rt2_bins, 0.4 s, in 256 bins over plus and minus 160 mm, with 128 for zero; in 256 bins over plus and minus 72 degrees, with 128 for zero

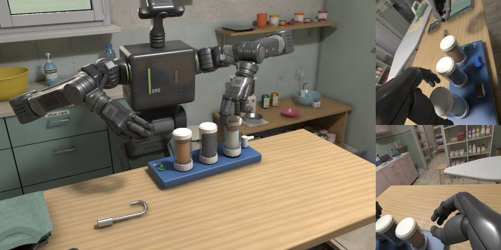R 523 -212 186, 0 77 -64, 100 0 0, 6, tips 15 36 124, 24 58 126, 6 58 126, -10 41 66, -22 39 59. L 508 69 158, 0 0 -100, -54 84 0, 80, tips 15 1 125, 23 -94 125, 6 -94 125, -10 -40 66, -21 -39 59. Camera 1400 -473 576, -85 37 -39, 41 91 -3

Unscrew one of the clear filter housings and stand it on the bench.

0 128 128 128 128 128 128 238 128 128 128 128 128 128 128 128 128 128 128 128 128 128 128 128 128 128 128 128 59 43 128 128 128 128 128 128 128 128 128 128 128 128 128 128 128
